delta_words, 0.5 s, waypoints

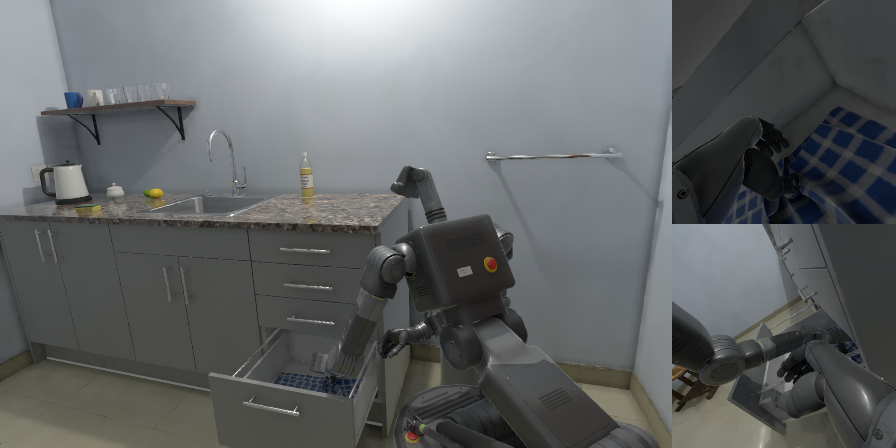R 129 765 1209, -59 35 -73, -77 0 63, 21, tips 15 28 124, 21 64 125, 4 65 125, -12 65 122, -28 67 109. L -58 1039 1470, 5 97 24, -33 24 -91, 41, tips 15 -19 124, 21 -75 126, 4 -75 125, -12 -75 121, -28 -77 109. Camera 1250, -1 24 97, 100 6 0

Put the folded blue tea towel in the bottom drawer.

R open 1t500500500m500500500r500500500l500499501 L left 16 away 4 tipaway 1 tipleft 4 open 1t499500500i500499499m500499500r500500500l500500500
